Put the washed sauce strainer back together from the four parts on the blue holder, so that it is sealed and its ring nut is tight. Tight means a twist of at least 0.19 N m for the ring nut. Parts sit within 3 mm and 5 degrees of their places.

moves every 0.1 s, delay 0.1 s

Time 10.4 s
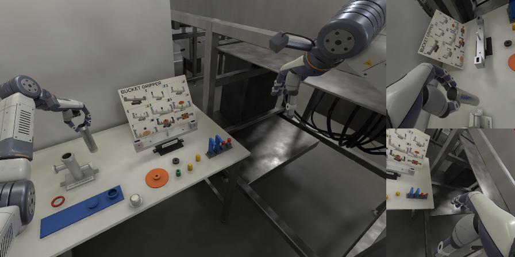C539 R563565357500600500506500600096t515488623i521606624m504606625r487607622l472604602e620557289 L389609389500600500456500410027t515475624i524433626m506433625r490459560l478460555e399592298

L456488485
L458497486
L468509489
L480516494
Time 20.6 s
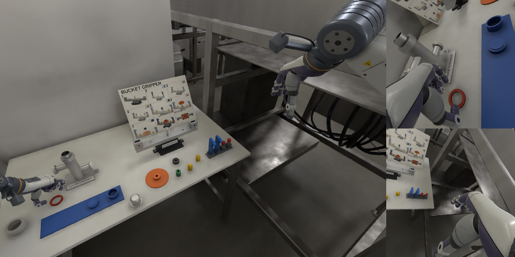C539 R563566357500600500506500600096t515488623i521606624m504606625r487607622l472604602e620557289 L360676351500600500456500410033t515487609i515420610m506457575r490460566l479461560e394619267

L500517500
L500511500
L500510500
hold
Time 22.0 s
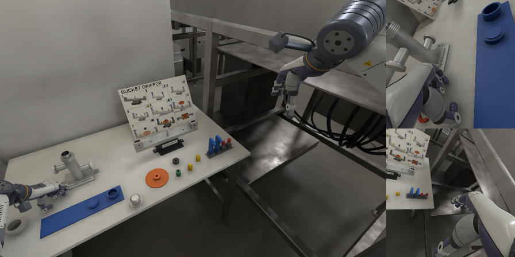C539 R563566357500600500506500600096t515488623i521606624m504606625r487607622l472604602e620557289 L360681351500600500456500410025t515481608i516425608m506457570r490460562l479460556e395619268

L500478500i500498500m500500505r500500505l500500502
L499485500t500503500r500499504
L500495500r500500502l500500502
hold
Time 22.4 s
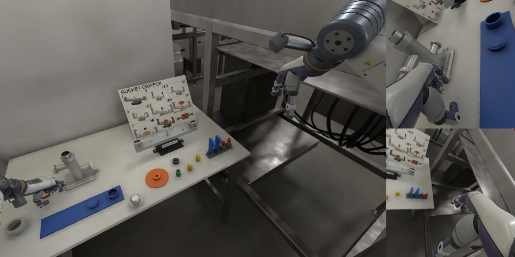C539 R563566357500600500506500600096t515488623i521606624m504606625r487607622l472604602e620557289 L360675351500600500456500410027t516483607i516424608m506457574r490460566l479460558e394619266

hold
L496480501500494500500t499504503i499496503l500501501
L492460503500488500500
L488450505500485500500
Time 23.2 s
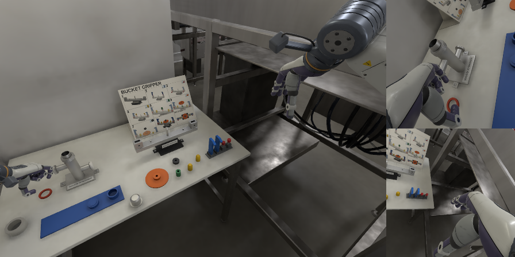C539 R563566357500600500506500600096t515488623i521606624m504606625r487607622l472604602e620557289 L354654354500600500481500402033t515486610i515420611m506457575r490460566l478461560e390616264

L477516511500485500500
L476530512500485500500
L477537512500486500500
L483540509500487500500
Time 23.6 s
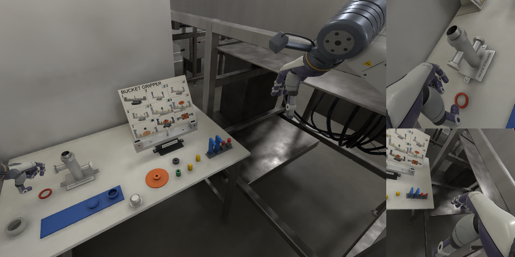C539 R563566357500600500506500600096t515488623i521606624m504606625r487607622l472604602e620557289 L345661359501600500501500400033t515487610i515420611m506457575r490460566l478461560e391614271

L489536505500489501500
L496524502500493501500
hold
hold
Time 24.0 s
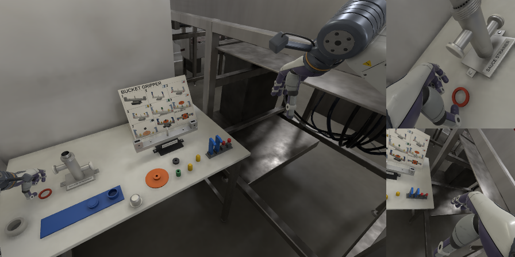C539 R563566357500600500506500600096t515488623i521606624m504606625r487607622l472604602e620557289 L341673360501600500514499401033t515487610i515420611m506457575r490460566l478461560e393613274

L500500500
hold
hold
hold
L500514500
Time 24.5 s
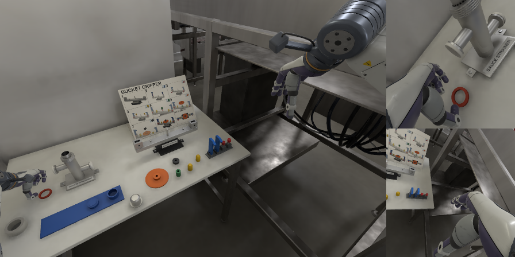C539 R563566357500600500506500600096t515488623i521606624m504606625r487607622l472604602e620557289 L341673360500600500514500401033t515487610i515420611m506457575r490460566l478461560e393613274

L500526500501500501500
L501527500
L499517500
L499510500
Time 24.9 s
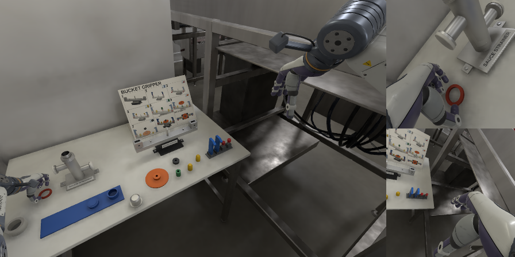C539 R563566357500600500506500600096t515488623i521606624m504606625r487607622l472604602e620557289 L341681361500600501514501401033t515487610i515420611m506457575r490460566l478461560e394612277

L500509500
L500506500
hold
hold
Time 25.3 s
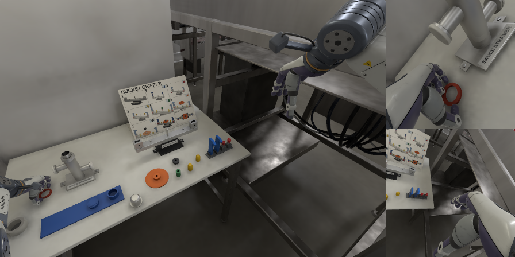C539 R563566357500600500506500600096t515488623i521606624m504606625r487607622l472604602e620557289 L341683361499600501514501401033t515486609i515420610m506457575r490460566l478461560e394611279

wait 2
Lt500498500i500501500
Lt500495499i500504499m500500497r500499498l501499498
L500502500i500505499r500500497
L500498500t501496499m500500497r500500497l501499497
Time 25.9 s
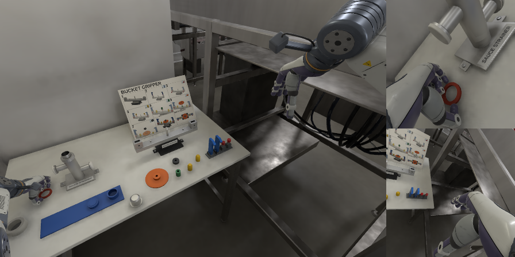C539 R563566357500600500506500600096t515488623i521606624m504606625r487607622l472604602e620557289 L341683361499600501514501401029t515483608i516423609m506456572r490460565l479460558e394611279

L500493500m500500497r500500497
L500488499i500502499m500500497r500500497l500500498
L501482499m500500497r500500497l500500498
L500474500m500500497r500500497l500500498
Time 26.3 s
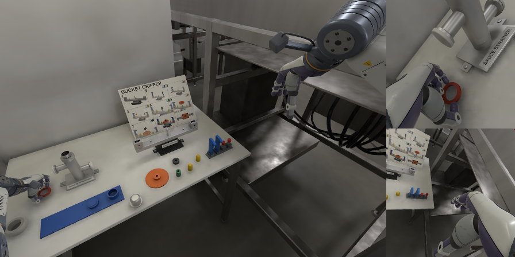C539 R563566357500600500506500600096t515488623i521606624m504606625r487607622l472604602e620557289 L341679360499600501514501401027t516482608i516424609m506456569r490460561l479460556e394613276

L500476500m500500497l500499498
L499486500m500500497r500499498l500499498
Lt500497498i501503498m500499498l500499498
hold
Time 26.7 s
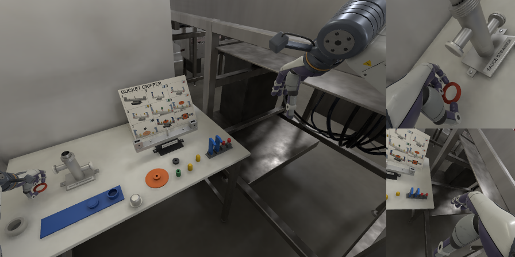C539 R563566357500600500506500600096t515488623i521606624m504606625r487607622l472604602e620557289 L341673361499600501514501401027t516482608i516424609m506456565r490459559l478459553e393614274

Lt500496498i501504498r500499499
L501497501t500497499i500502499m500500501r500499500l501500500
L504481503t500498500m500501502r500500501l501501502
L508463506t500499500i500501500m500501503r500500503
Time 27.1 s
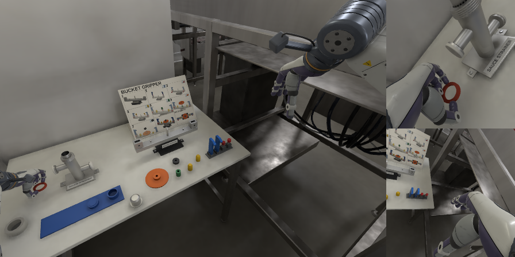C539 R563566357500600500506500600096t515488623i521606624m504606625r487607622l472604602e620557289 L342670361500600501514501401025t516480606i516425607m506456566r490458558l479459553e393614273

L510452508m500501504r500501503l500501503
L512451508m500500504r500501503
L512451509l500501502
L513454510m500500502r500500502l500501502
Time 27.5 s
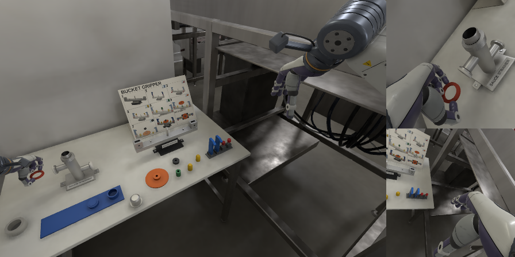C539 R563566357500600500506500600096t515488623i521606624m504606625r487607622l472604602e620557289 L346651364499600501514501401025t516481607i516425608m506456570r490460562l479460556e391613272

L516459513t500500499i500501500m500500502e502494511
L521467515r500500502
L527477520500500500500l501500501
L531485524t500500501
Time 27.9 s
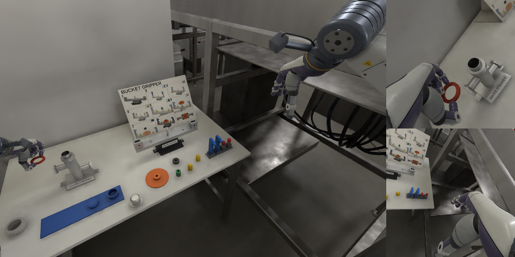C539 R563566357500600500506500600096t515488623i521606624m504606625r487607622l472604602e620557289 L354637370499600501514501401025t516481606i516425608m506457572r490460564l479461558e393611277

L535495526
L533502525m500500501
L526512520
L517517513501501500500
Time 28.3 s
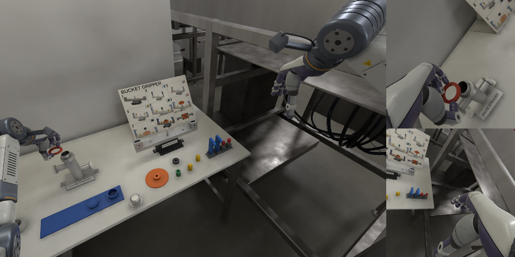C539 R563566357500600500506500600096t515488623i521606624m504606625r487607622l472604602e620557289 L367637380499600501514501401026t516481607i516425608m506457573r490460565l479461558e398611283

L508514506
Lt500499499i500500499
hold
hold
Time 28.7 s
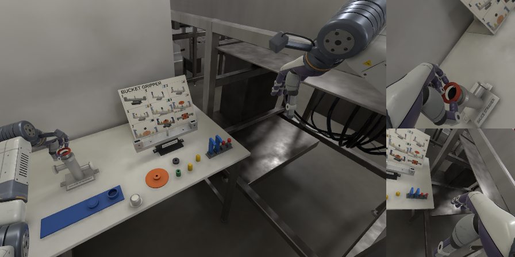C539 R563565357500600500506500600096t515488623i521606624m504606625r487607622l472604602e620557289 L369640382499600502514502401026t516481606i516424607m506457573r490460565l479461558e400613283

Li500501500
L501501500500500501500
L500503500
L500506500499500501500
L500508500
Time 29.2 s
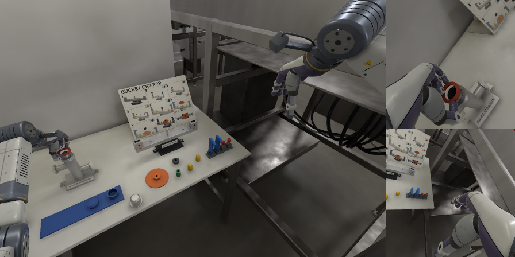C539 R563566357500600500506500600096t515488623i521606624m504606625r487607622l472604602e620557289 L369641382498600502514502401026t516481606i516424607m506457573r490460565l479461558e400613283

L500508500
L500508500
L500508500
L500509500
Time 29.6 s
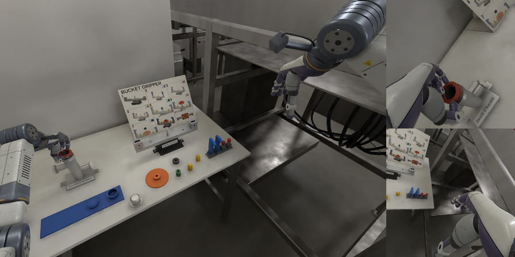C539 R563566357500600500506500600096t515488623i521606624m504606625r487607622l472604602e620557289 L369644382498600501514501401026t516481606i516424608m506457573r490460565l479461558e401614283

L500507501
hold
L500501500
hold
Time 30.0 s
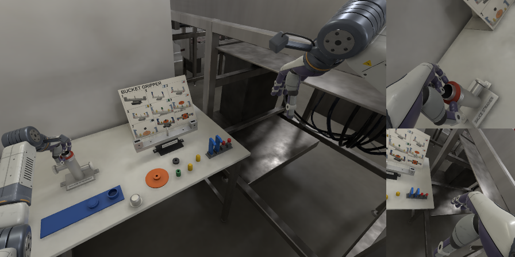C539 R563566357500600500506500600096t515488623i521606624m504606625r487607622l472604602e620557289 L369646382498600501514501401027t516481606i516423608m506457573r490460565l479461558e401614283

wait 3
Li500501500
Lt499500500i500501500
Lt499502501i500498502
Lt499505503i499496505
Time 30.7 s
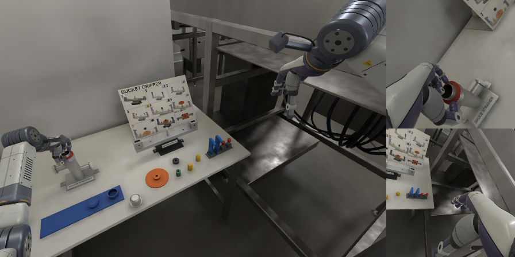C539 R563566357500600500506500600096t515488623i521606624m504606625r487607622l472604602e620557289 L369646382498600501514501401028t516482607i516422608m506457573r490460565l479461558e401614283

Lt499506506i500496507
Lt499505505i499497505m500500501r500500501l500500501
Lt500503503i500499501
Ll500500501
L500489500m500500501r500500501
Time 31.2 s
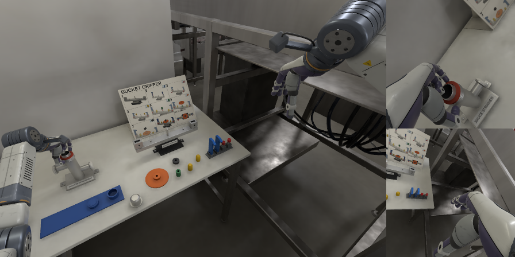C539 R563566357500600500506500600096t515488623i521606624m504606625r487607622l472604602e620557289 L369647382498600501514501401037t515489613i515417614m506457574r490460565l479461559e401614283

L500472500
L503462499
L509465497
L511477496
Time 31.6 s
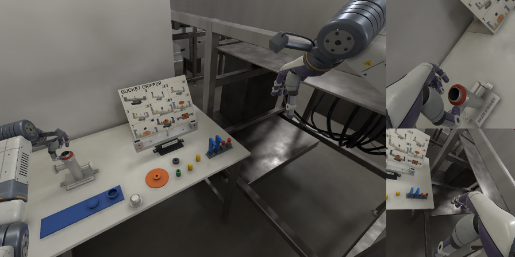C539 R563566357500600500506500600096t515488623i521606624m504606625r487607622l472604602e620557289 L370636381498600501514501401037t515489613i515417614m506457574r490460566l479461559e400612284

L507489497
hold
L500501500500500500500
hold
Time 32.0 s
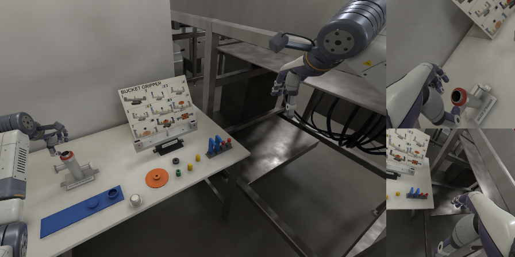C539 R563566357500600500506500600096t515488623i521606624m504606625r487607622l472604602e620557289 L372632380497600501514501401037t515489613i515417614m506457574r490460566l479461559e399612283

L500500500
Lt500502503i500497504m500500504
Lt501508508i502489509m499495522
Lt500515510i505482510m499472543
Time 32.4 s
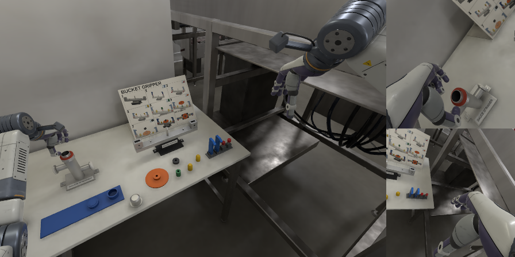C539 R563566357500600500506500600096t515488623i521606624m504606625r487607622l472604602e620557289 L372632380497600501514501401043t515492616i515412619m506457582r490460566l479461559e399612283

Lt499518507i505485506m500448543
Lt499514502i506490501m501445526
Lt501507500i504496500m501463507
Lt500503499m501484500
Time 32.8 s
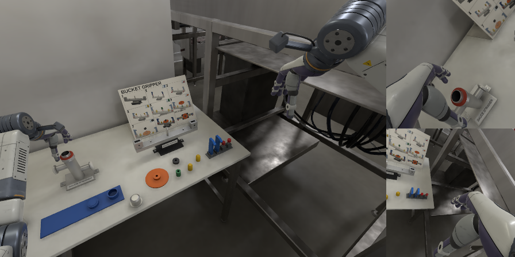C539 R563566357500600500506500600096t515488623i521606624m504606625r487607622l472604602e620557289 L372632380497600501514501401096t515511623i522395624m506399626r490460566l479461559e399612283

hold
hold
Lt500501500
L509500496500499500500t500483502i501510501m500511500
L529500488500498500500t500482502i501512501m500512500
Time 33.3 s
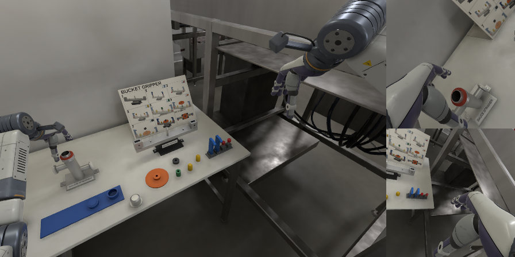C539 R563566357500600500506500600096t515488623i521606624m504606625r487607622l472604602e620557289 L372632380497600501514501401096t515512623i523395625m506394625r490460566l479461559e400613283

L546502481500497500500t500485501i500512500m500512500
L553505479499496499500t500489500i500511500m500512500
L553509479499496499500t500495500i500511500m500512500e523526483
L551514479499496499500t500496500i500501500m500501500e525525483
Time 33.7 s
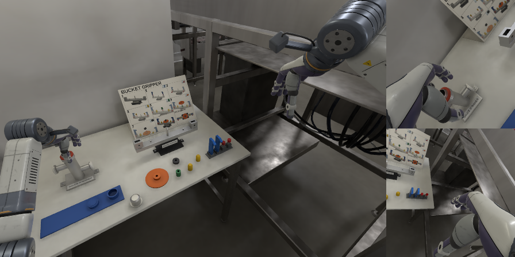C539 R563566357500600500506500600096t515488623i521606624m504606625r487607622l472604602e620557289 L390633373498600501518501402064t515491625i524412626m506412625r490460566l479461559e406623276

L550519479499496499500t500492500i500501500m500501500r500500498l500500499
L548522480500496499500t500500499i500501500m500501500r499500500l500500501
L549525480500496499500t500497500i500505500m500505500r500500499l500500499
L548526481500497500500t500503500i500503500m500503500r500500501l500500501
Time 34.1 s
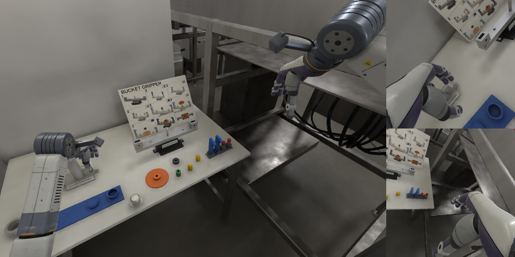C539 R563566357500600500506500600096t515488623i521606624m504606625r487607622l472604602e620557289 L410641365499600501524501403057t515487624i524415626m506415625r490460565l479461559e417633267

L548526481499497500500t500497500i500501500m500501500
L547526481499496499500t500501500m500501500
L546527481499496499500t500501500
L545527482500496499500e514509479
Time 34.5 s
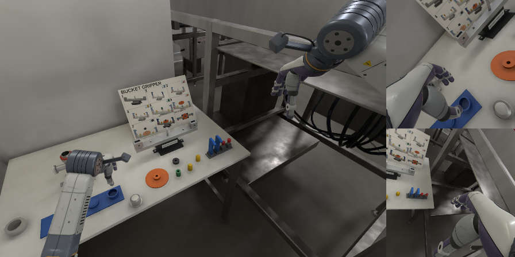C539 R563566357500600500506500600096t515488623i521606624m504606625r487607622l472604602e620557289 L429651357499600500529501404054t515487624i524417626m506417625r490460566l479461560e428639258

L537528485500497499500i500501500e506506481
L525530489500497499500t500501500e504504484
L515528493e502503489
L507516498e498501495
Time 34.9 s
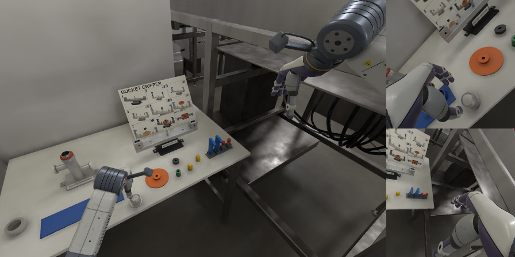C539 R563566357500600500506500600096t515488623i521606624m504606625r487607622l472604602e620557289 L442662352500600500534500406055t515488624i524418626m506418625r490460566l479461560e430641252

hold
hold
hold
L499513500
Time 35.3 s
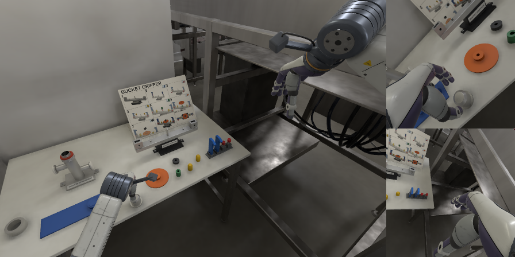C539 R563566357500600500506500600096t515488623i521606624m504606625r487607622l472604602e620557289 L443665351500600500534500406055t515488624i524418626m506418625r490460566l479461560e429641251

L499525500499500500500
L500526499
L500516500
L500511500
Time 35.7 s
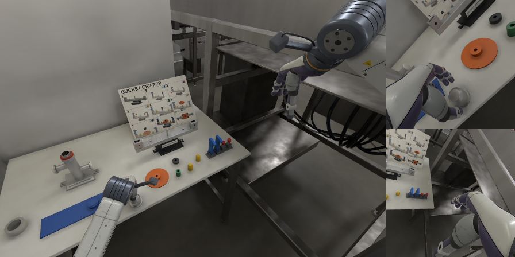C539 R563566357500600500506500600096t515488623i521606624m504606625r487607622l472604602e620557289 L443673351500600499534499406055t515488624i524418626m506418625r490460566l479461560e430642249

L500509500
L500507500
L500503500
hold
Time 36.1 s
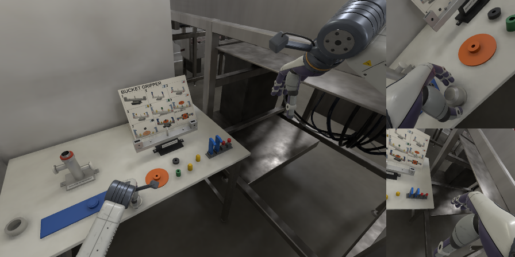C539 R563566357500600500506500600096t515488623i521606624m504606625r487607622l472604602e620557289 L443676351500600499534499406055t515488624i524418626m506418625r490460566l479461560e430642249

hold
Lt500488500i500512500m500512500
hold
Lt500489500i500512500m500512500
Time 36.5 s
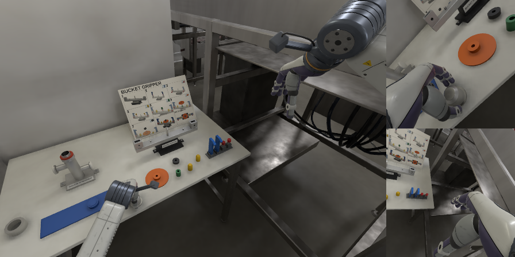C539 R563566357500600500506500600096t515488623i521606624m504606625r487607622l472604602e620557289 L443676351500600499534499406038t515480625i524427626m506427626r490460566l479461560e430642249

Lt500502500
Lt500499499i500502499m500501499
Lt501493499i499502499m500502499r500500498l500500498
Lt501486498i499502499m500503499r500500497l501500497
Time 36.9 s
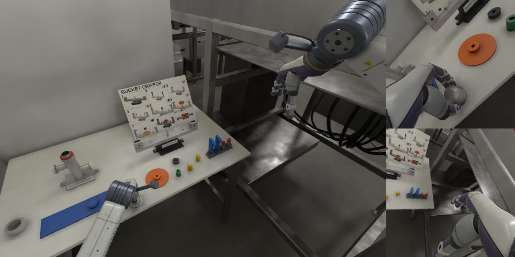C539 R563566357500600500506500600096t515488623i521606624m504606625r487607622l472604602e620557289 L443676351500600499534499406035t515480624i524431625m506430625r490460566l478461560e430642249

Lt501488498i499504499m500504499
L500495500t501488498i500507499m500507498r500500497l501499497
L500487500r500500497
L500473501l501500498
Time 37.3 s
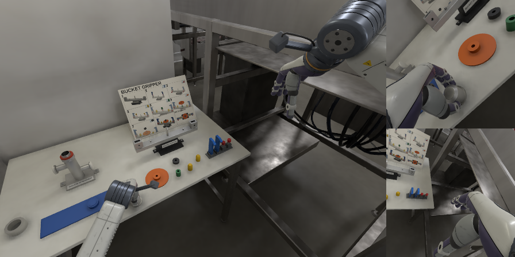C539 R563566357500600500506500600096t515488623i521606624m504606625r487607622l472604602e620557289 L443674351500600499534499406033t515478625i524431626m507430625r490460562l479460556e430642249

L500459501r500500497l500500498
L500461500
L500478499r500499497l500500498
hold
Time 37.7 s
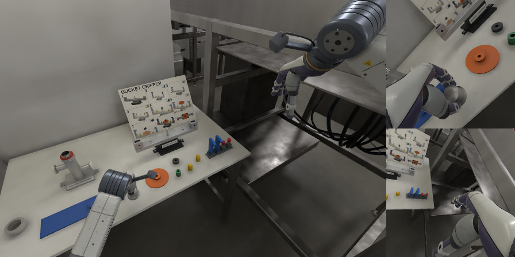C539 R563566357500600500506500600096t515488623i521606624m504606625r487607622l472604602e620557289 L443661351500600500534500406032t515478625i524431626m507430625r490460559l479460553e430641253

Lr500499498l500499498
hold
L497499502500499500500
L481491508500494500500r499499499l500499499
L462482516500489501500
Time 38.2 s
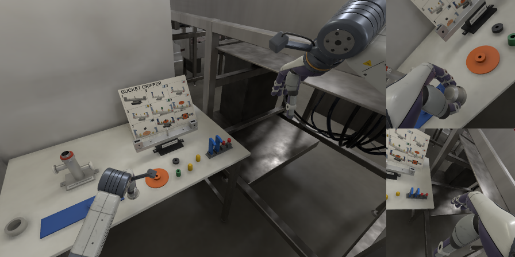C539 R563566357500600500506500600096t515488623i521606624m504606625r487607622l472604602e620557289 L442661352500600499535499406032t515478625i524431626m507430625r490459557l478459552e429641254

L451477521500485500500
L449476521500485500500e486488527
L449476521500485500500
L450476521500485501500
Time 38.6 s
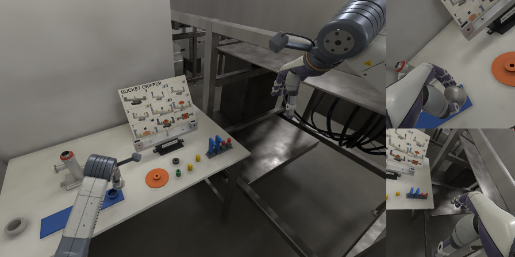C539 R563566357500600500506500600096t515488623i521606624m504606625r487607622l472604602e620557289 L423652359500600499552499415032t515478625i524431626m507430625r490458556l478458551e424636265

L450477521500485501500
L450476521500485501500
L450476520500485500500
L449476521501485500500
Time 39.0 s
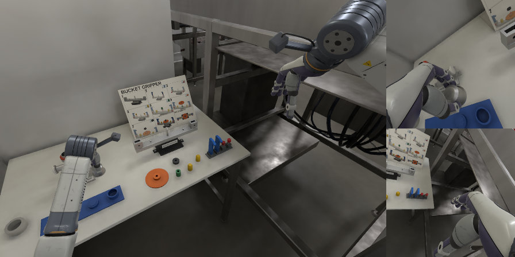C539 R563566357500600500506500600096t515488623i521606624m504606625r487607622l472604602e620557289 L403643368500600499569499427032t515478625i524431626m507430625r490458556l478458551e420629277

L450477521501486501500
L451477521500486501500
L452478520500485501500
L456483518500486501500
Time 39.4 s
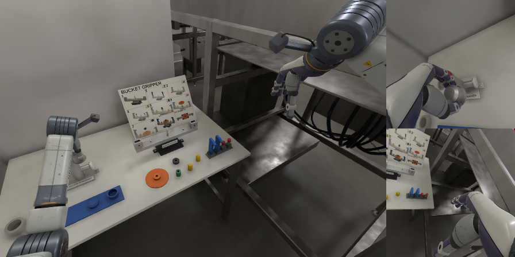C539 R563566357500600500506500600096t515488623i521606624m504606625r487607622l472604602e620557289 L382634377500600499582499443032t515478625i524431626m507430625r490458556l478458551e415618289

L466495514501487501500
L477505509501489501500
L489508504500493500500
hold
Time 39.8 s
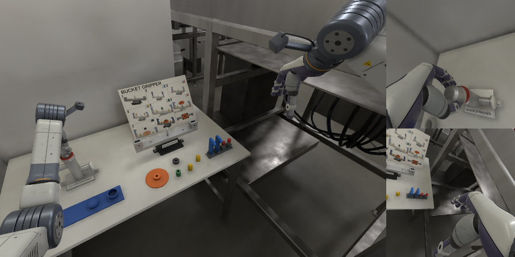C539 R563566357500600500506500600096t515488623i521606624m504606625r487607622l472604602e620557289 L370632381500600499591500458032t515478625i524431626m507430625r490458556l478458551e413611295

hold
L501500500
hold
Lt500491498i499504499m500505499r500499499
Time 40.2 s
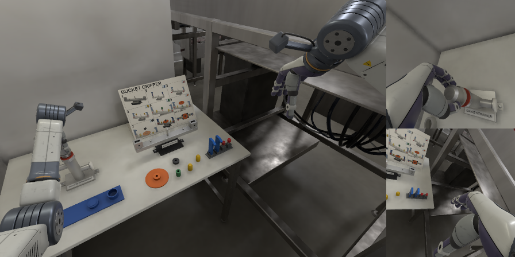C539 R563566357500600500506500600096t515488623i521606624m504606625r487607622l472604602e620557289 L369633382500600499591500459032t515478625i524431626m507430625r490458556l478458551e413610295

Lt500493498m500504499r500499500
Lt500494499i499503499r500500501l500500501
Lt500495499m499503499r500500502l501500502
Li500502499r500501503l501501502
